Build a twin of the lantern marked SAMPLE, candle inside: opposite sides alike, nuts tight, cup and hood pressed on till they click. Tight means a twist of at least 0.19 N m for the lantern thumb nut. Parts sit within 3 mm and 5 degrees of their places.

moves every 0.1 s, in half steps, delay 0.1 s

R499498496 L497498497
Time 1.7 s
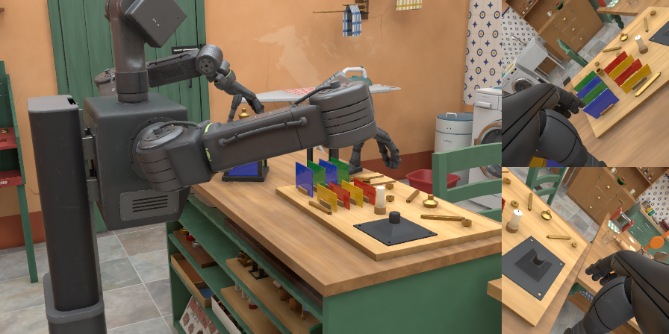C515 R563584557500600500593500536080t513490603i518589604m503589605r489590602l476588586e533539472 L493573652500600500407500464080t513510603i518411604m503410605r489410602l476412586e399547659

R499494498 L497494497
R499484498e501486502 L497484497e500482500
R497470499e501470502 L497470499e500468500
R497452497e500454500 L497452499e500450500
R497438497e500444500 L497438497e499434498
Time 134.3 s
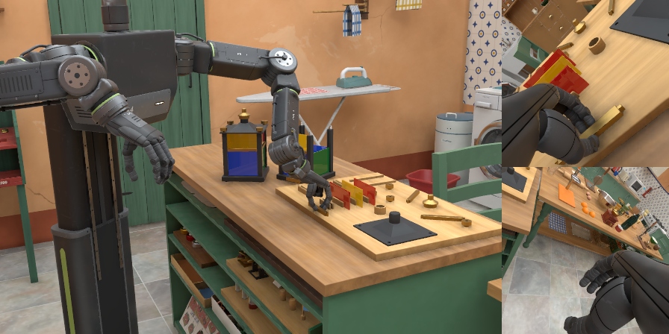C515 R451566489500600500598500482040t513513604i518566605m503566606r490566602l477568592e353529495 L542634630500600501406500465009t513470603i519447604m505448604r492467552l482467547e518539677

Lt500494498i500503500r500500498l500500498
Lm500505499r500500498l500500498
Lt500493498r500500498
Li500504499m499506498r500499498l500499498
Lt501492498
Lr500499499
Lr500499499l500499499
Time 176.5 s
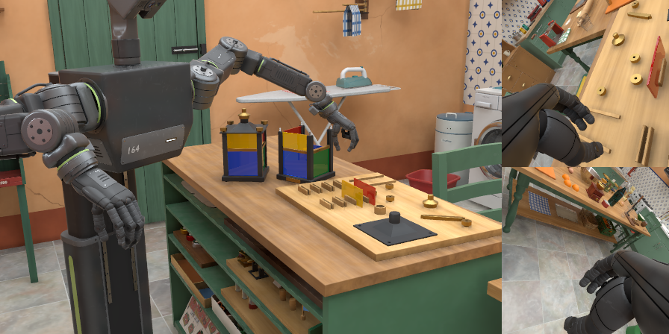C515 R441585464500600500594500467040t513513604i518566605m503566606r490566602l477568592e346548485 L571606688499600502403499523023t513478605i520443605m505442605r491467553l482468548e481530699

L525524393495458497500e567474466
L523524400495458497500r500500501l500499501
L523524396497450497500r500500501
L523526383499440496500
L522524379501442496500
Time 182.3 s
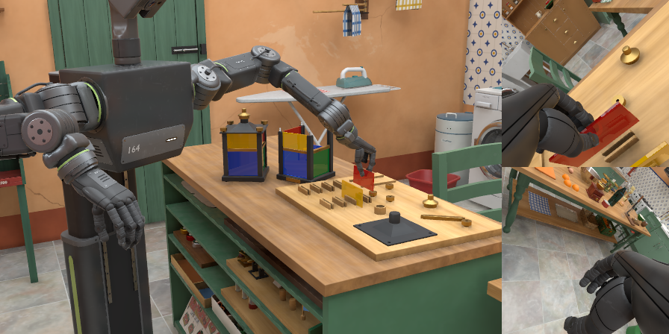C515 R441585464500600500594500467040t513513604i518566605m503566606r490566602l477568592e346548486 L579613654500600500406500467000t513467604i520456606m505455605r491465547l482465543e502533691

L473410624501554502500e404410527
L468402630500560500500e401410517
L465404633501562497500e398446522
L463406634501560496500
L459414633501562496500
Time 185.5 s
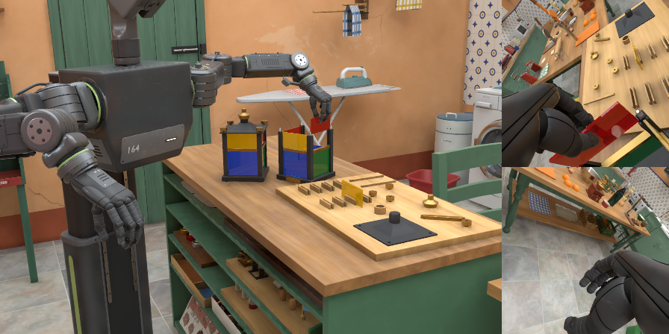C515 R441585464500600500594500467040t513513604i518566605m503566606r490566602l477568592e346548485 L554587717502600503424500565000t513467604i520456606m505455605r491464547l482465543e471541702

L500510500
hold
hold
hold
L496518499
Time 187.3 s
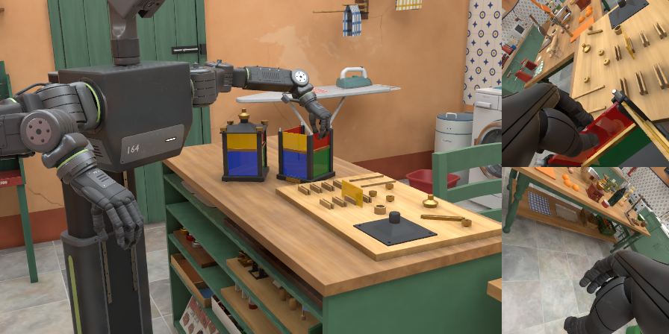C515 R441585464500600500594500467040t513513604i518566605m503566606r490566602l477568592e346548485 L554601717503600503424500565000t512468604i520455606m505455605r491464547l482465543e471547702

L500494500t500501500i500499500m500499500
L499478503t500502500i500498500m500498500e498484501
L499456503t500502500i500498500m500497500
L498428501t500505500i500493500m500494500r500501501l500500501
L497408499t500509500i500489500m500490500l501502502
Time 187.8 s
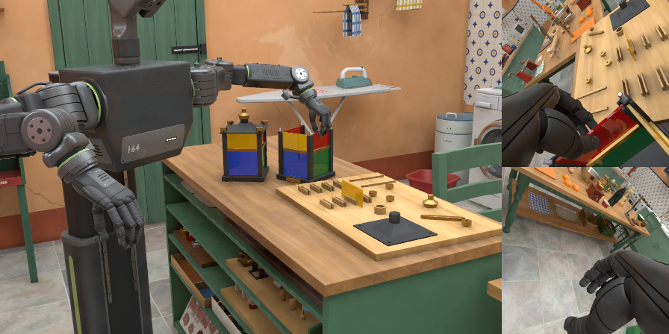C515 R441585465500600500594500467040t513513604i518566605m503566606r490566602l477568592e346547485 L554595718502600503424500565007t512472605i520452606m505451605r491464547l482465543e471544703

L499394498r500500504l500501504
L501390497r500501503l500501503
L502404499r500501506e506450494
L500422500l500500501e508448493
L500450500r500501504l501500501
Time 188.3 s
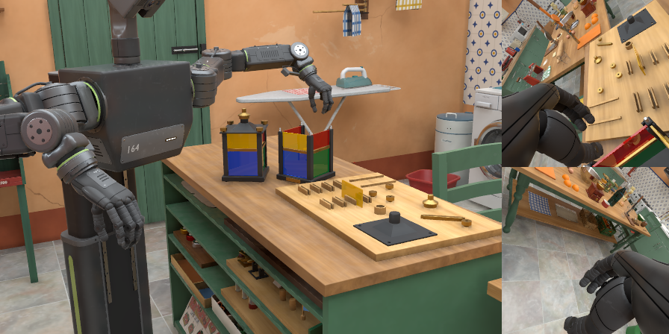C515 R441585464500600500594500467040t513513604i518566605m503566606r490566602l477568592e346547485 L554577718502600503424500565024t512479605i520442606m505443605r492466553l482467547e471537702

Lr500500502l501500501
Ll500500501
Ll500500501
Ll500500501
Ll500500501
Ll500500501 B503498502
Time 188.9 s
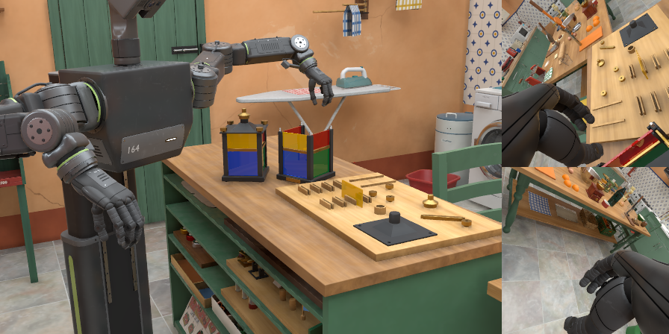C515 R441585464500600500594500467040t513513604i518566605m503566606r490566602l477568592e346548485 L554572718502600503424500565024t512479605i520442606m505443605r492466555l482467549e472532701

B512492508
Ll501500501 B525484515
B536476522
B545471528
B549468531
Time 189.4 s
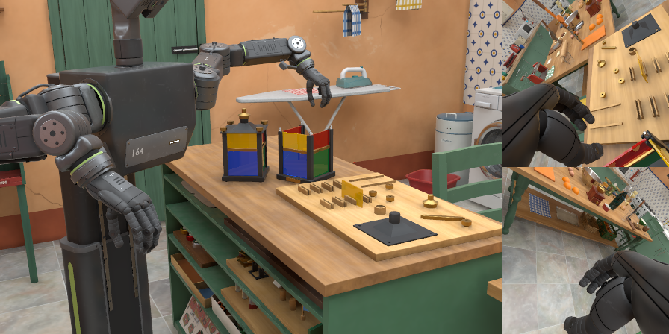C515 R452584453500600500596500472040t513513604i518566605m503566606r490566602l477568592e354548472 L552573712502600502421500561024t512479605i520442606m505443605r492466555l482467550e471532693

B549468531
B545471528
B537477523
B525484516
B512492507
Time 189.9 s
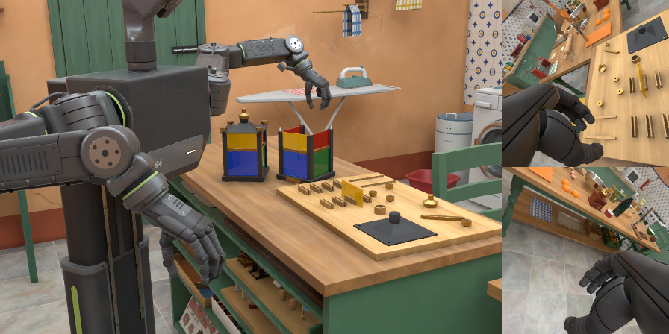C515 R477585429500600500598500482040t513513604i518566605m503566606r490566602l477568592e379548437 L550572697502600503415500553024t512479605i520442606m505443605r492466556l482467550e470532669

hold
hold
hold
hold
hold
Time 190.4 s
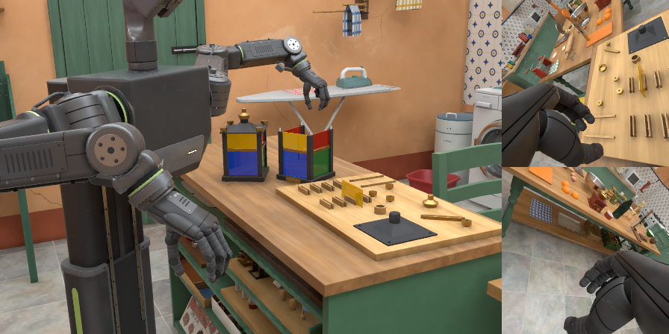C515 R476584431500600500598500482040t513513604i518566605m503566606r490566602l477568592e379548436 L548573699502600503415500552024t512479605i520442606m505443605r492466556l482467550e470532669

hold
hold
hold
hold
hold
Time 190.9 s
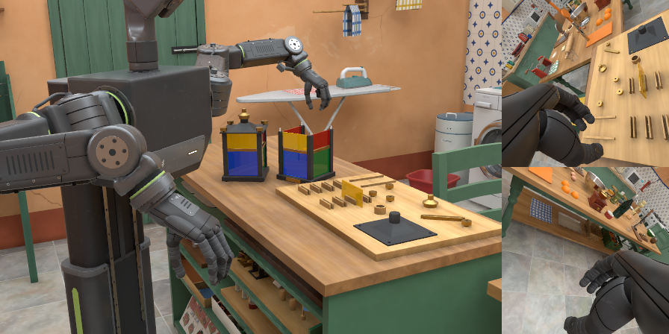C515 R477585430500600500598500482040t513513604i518566605m503566606r490566602l477568592e380548436 L549573698502600503415500552024t512479605i520442606m505443605r492466556l482467550e470532669

hold
L524500482500498500500t500501500i500499500m500499500
L547506464500492500500
L578524441500476500500
L596542425500456500500
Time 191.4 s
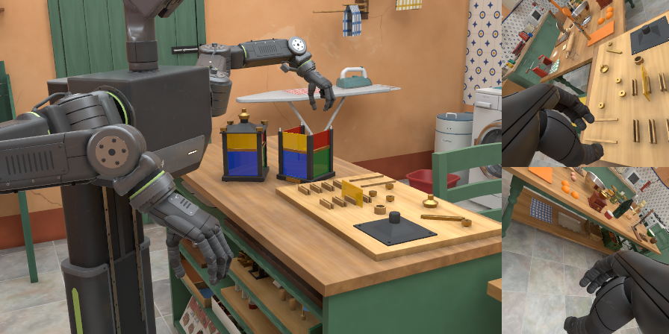C515 R477585430500600500598500482040t513513604i518566605m503566606r490566602l477568592e380548436 L553573695501600503414500550025t512480605i520441606m505442605r492466556l482467550e471532669

L602556413500440500500
L604562404499432498500e544448486
L602564398499430498500e568432476
L600566392499428496500
L599568389499430496500
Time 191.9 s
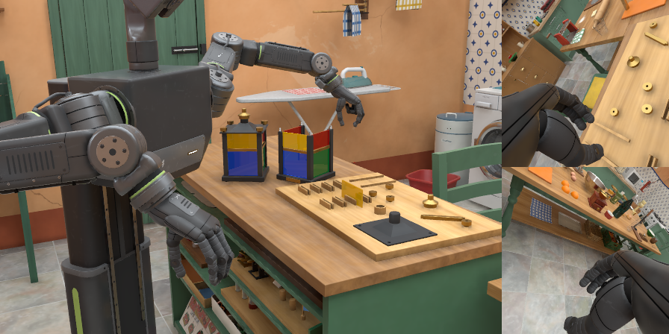C515 R477585430500600500598500482040t513513604i518566605m503566606r490566602l477568592e380548436 L574584678498600504401498510026t512480605i520441606m505442605r492466556l482467550e479525667

L596570385496430495500
L595574383496432495500
L595576383496430495500
L593574384498430494500
L587568390500430494500
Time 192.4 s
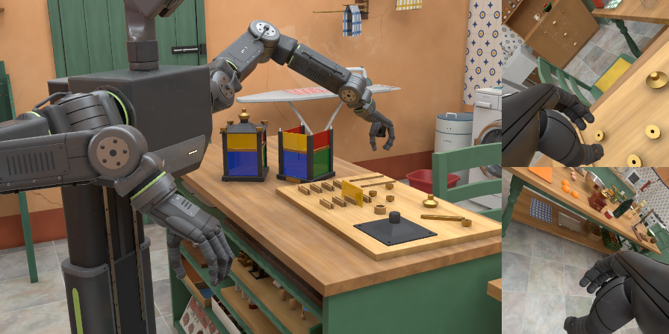C515 R477585430500600500598500482040t513513604i518566605m503566606r490566602l477568592e380548436 L596600652497600501409498459026t512480605i520441606m505442605r492466556l482467550e509524657

L567554409500438494500
L548542428500446494500
L533534439501456496500e547664449
L529532438499462498500e554604439
L529530434500466500500e561538436
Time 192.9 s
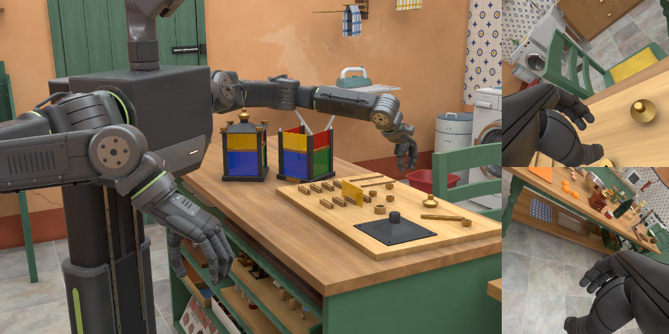C515 R477585430500600500598500482040t513513604i518566605m503566606r490566602l477568592e379548436 L606609638499600500428499431026t512480605i520441606m505442605r492466556l482467550e519555653

L532526435502468499500e566488437
L531524440501468497500e564466437
L529522447501468497500e564466431
L530526442501466497500e564472418
L539534420502456499500e581478373
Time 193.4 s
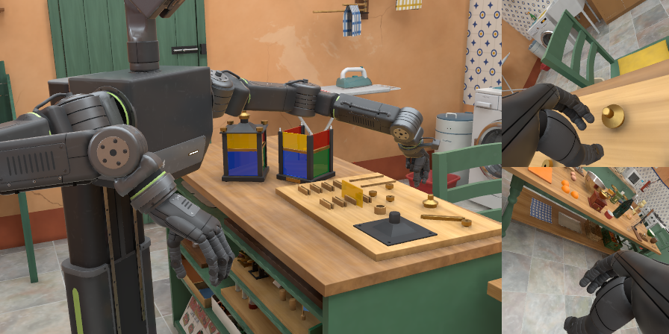C515 R477585430500600500598500482040t513513604i518566605m503566606r490566602l477568592e379548436 L613617624499600499448499415026t512480605i520441606m505442605r492466556l482467550e534556637

L548538401502450499500e585492334
L550528396503454497500e570502324
L540518409503468497500e545512347
L521508441501482497500
L505504471
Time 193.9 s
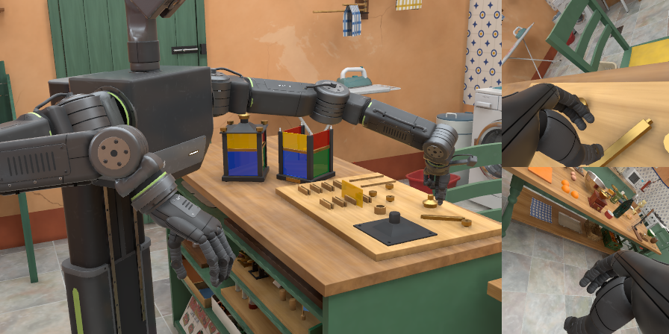C515 R477585429500600500598500482040t513513604i518566605m503566606r490566602l477568592e379548436 L622623607499600500472500404026t512480605i520441606m505442605r492466556l482467550e546556612

hold
hold
hold
hold
hold
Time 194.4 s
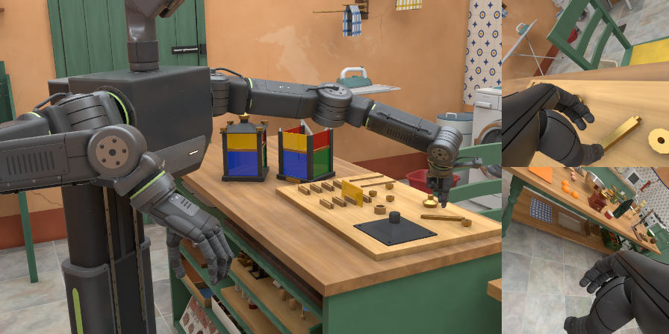C515 R477585430500600500598500482040t513513604i518566605m503566606r490566602l477568592e379548436 L622623605500600500474500404026t512480605i520441606m505442605r492466556l482467550e547557606

L502520499
L504540499t500497500i500503500m500502500
L504556499t501495499i500503499m500501500
L502558499t500498500i500502500m500501500
L500542500m500501500
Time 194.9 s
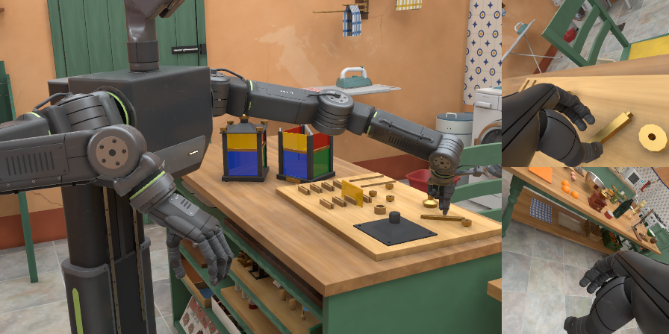C515 R477585430500600500598500482040t513513604i518566605m503566606r490566602l477568592e379548436 L623631604499600500473500404021t513477604i520444605m505443605r492466556l482467550e547562599

hold
hold
Lt500497500i500504500m500502500
Lt500495500i500506500m500504500
Lt500495500i500506500
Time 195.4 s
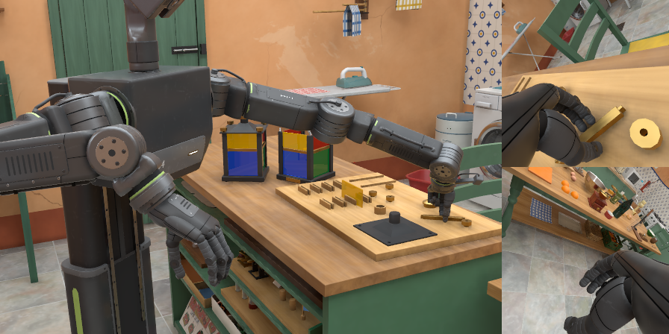C515 R477585430500600500598500482040t513513604i518566605m503566606r490566602l477568592e379548436 L623633604500600500473500404019t512477605i520444606m505445605r492466556l482467550e546565596

L496502501t500495500i500508499m500504500
Lt500495500i500509499m500504500
Lt500495500i499509499m500504500
Lt500500499i499509499
Lt500496499i499506499m500501500
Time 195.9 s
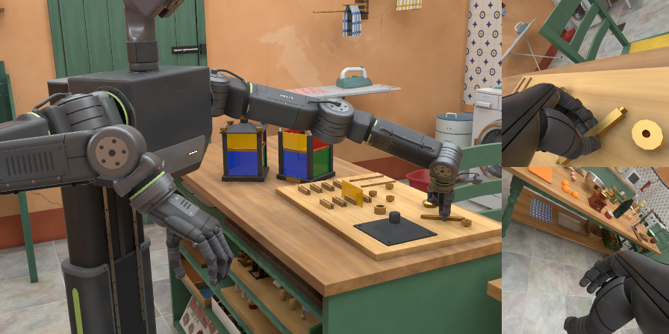C515 R477585430500600500598500482040t513513604i518566605m503566606r490566602l477568592e379548436 L623633604500600500474500404009t513472605i521449607m505450606r492466556l482467550e546565596

Lt501491497i498507497m500503498r500500499l500500499
L497500499t501485495i498509496m500505497r500500497l500500498
L497496499t501484495i498510496m500506497
L496480499l500500498
L496458499t502486495r500500498l501500498
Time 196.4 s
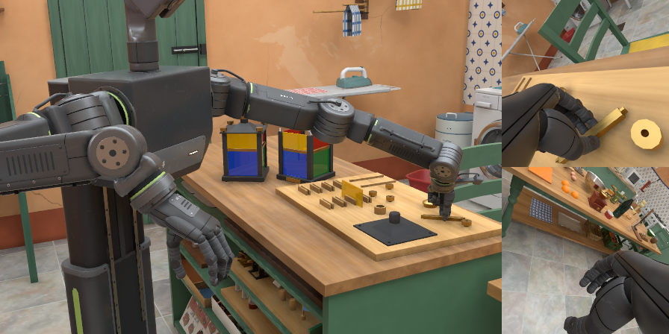C515 R477585430500600500598500482040t513513604i518566605m503566606r490566602l477568592e379548436 L623633604500600500473500404007t512470605i521451606m505450605r492466553l482467548e546564597

L494450502r500500498
L495460504m499507497r500500498l500500498
hold
Lr500500498l500500498
hold
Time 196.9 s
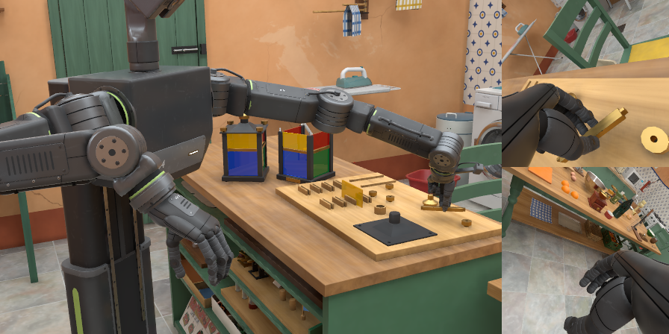C515 R477585430500600500598500482040t513513604i518566605m503566606r490566602l477568592e379548436 L623626604500600500473500404007t512470604i521451606m505450605r492466550l482467545e547559603

hold
Lr500499498l500499499
L496496501
L492490515
L484478541e496474552
L474466576500502500500e487460590
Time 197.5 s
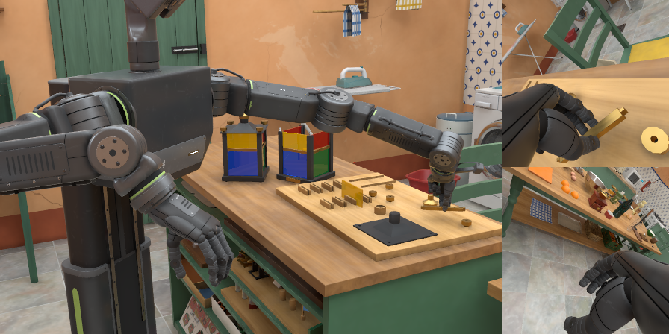C515 R477585430500600500598500482040t513513604i518566605m503566606r490566602l477568592e379548436 L623626605500600500473500404007t512470604i521451606m505450605r492465548l482466543e547559603

L465454606500506500500e475454619
L457448627500508500500e459452633
L454446637498510501500
L451446642498512501500
L447444641498512501500
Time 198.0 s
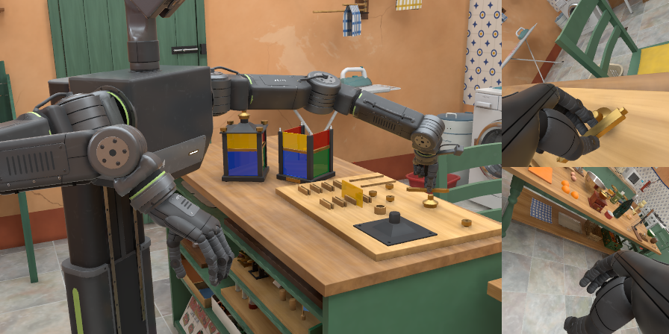C515 R477585430500600500598500482040t513513604i518566605m503566606r490566602l477568592e379548436 L617618625500600501470501405007t512470604i521451606m505450605r492465548l482466543e541550627

L445442642500512500500
L443442642501512502500
L439444644501512502500
L434448641501512502500
L430450640500512500500
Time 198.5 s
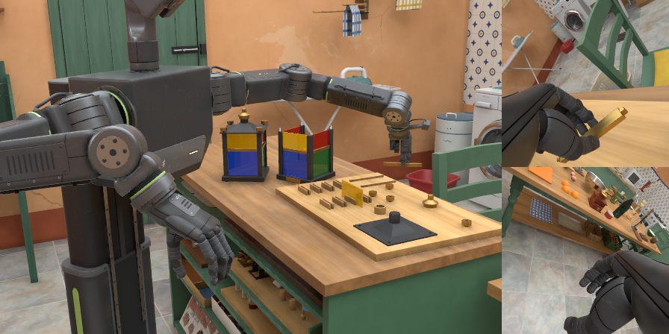C515 R477585430500600500598500482040t513513604i518566605m503566606r490566602l477568592e379548436 L606607653500600500461500408007t512470604i521451606m505450605r492465548l482466543e524546649

L427452639500512500500
L427452639502512499500
L428452635502512499500e411514543
L427454633502512499500
L425458631500514500500
